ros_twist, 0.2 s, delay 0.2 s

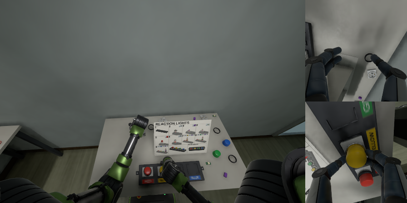R 266 -89 61, -5 15 -99, -97 24 8, 39, tips 0 -29 145, 12 28 146, -12 27 146. L 530 54 161, 0 0 -100, 99 15 0, 70, tips 0 44 145, 12 -43 147, -12 -43 147. Base. Camera 111 -6 968, 66 -4 -75, -6 -100 0

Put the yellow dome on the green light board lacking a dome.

right_twist: {linear: {x: -0.002, y: 0.014, z: -0.005}, angular: {x: 0.00, y: 0.00, z: 0.00}}
right_gripper: {position: 0.024}
right_thumb: {thumb_x: 0.000, thumb_y: 0.000, thumb_z: 0.000}
right_index: {index_x: 0.000, index_y: 0.000, index_z: 0.000}
right_middle: {middle_x: 0.000, middle_y: 0.000, middle_z: 0.000}
left_twist: {linear: {x: 0.000, y: 0.000, z: 0.000}, angular: {x: 0.00, y: 0.00, z: 0.00}}
left_gripper: {position: 0.070}
left_thumb: {thumb_x: 0.000, thumb_y: 0.000, thumb_z: 0.000}
left_index: {index_x: 0.000, index_y: 0.000, index_z: 0.000}
left_middle: {middle_x: 0.000, middle_y: 0.000, middle_z: 0.000}
cmd_vel: {linear: {x: 0.000, y: 0.000}, angular: {z: 0.00}}
